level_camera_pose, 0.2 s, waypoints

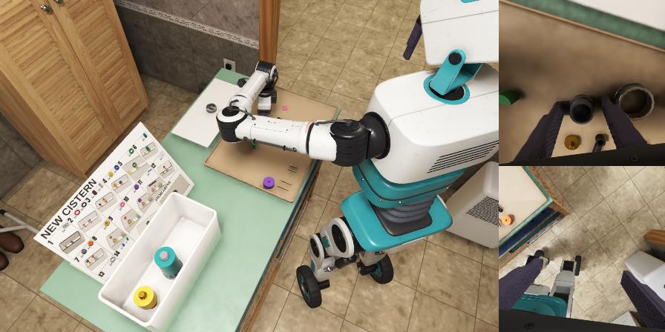R 557 670 884, 0 100 0, 96 0 30, 128. L 52 1011 886, 0 100 0, 4 0 100, 60. Base. Camera 1849, 0 83 55, 100 0 0
R639667471500600500596500530128 L513753471500600500504500600060 B500500500

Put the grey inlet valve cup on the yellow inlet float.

L513753471500600500504500600020
